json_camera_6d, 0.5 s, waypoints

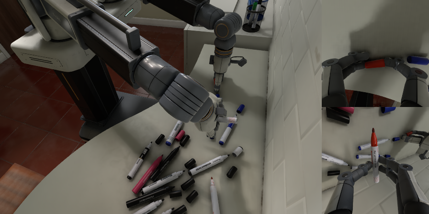R 156 33 529, 48 20 86, 13 -98 16, 11, tips 0 -14 145, 12 14 146, -12 14 146. L 230 -91 764, 9 65 76, -29 74 -60, 32, tips 0 25 130, 12 -20 129, -12 -27 130. Camera 536, -10 -65 -75
{"right": {"position": [0.156, 0.033, 0.529], "rotation": [-0.869, -0.035, 0.494, 0.127, -0.980, 0.155], "gripper": 0.011, "thumb": [0.000, -0.014, 0.145], "index": [0.012, 0.014, 0.146], "middle": [-0.012, 0.014, 0.146]}, "left": {"position": [0.230, -0.091, 0.764], "rotation": [0.953, 0.161, -0.257, -0.289, 0.744, -0.602], "gripper": 0.032, "thumb": [0.000, 0.025, 0.130], "index": [0.012, -0.020, 0.129], "middle": [-0.012, -0.027, 0.130]}}

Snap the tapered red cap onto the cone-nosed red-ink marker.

{"right": {"position": [0.156, 0.033, 0.529], "rotation": [-0.869, -0.035, 0.493, 0.128, -0.980, 0.155], "gripper": 0.000, "thumb": [0.000, -0.005, 0.141], "index": [0.012, 0.006, 0.144], "middle": [-0.012, 0.006, 0.144]}, "left": {"position": [0.230, -0.090, 0.765], "rotation": [0.953, 0.161, -0.258, -0.289, 0.745, -0.601], "gripper": 0.052, "thumb": [0.000, 0.036, 0.131], "index": [0.012, -0.031, 0.131], "middle": [-0.012, -0.037, 0.135]}}
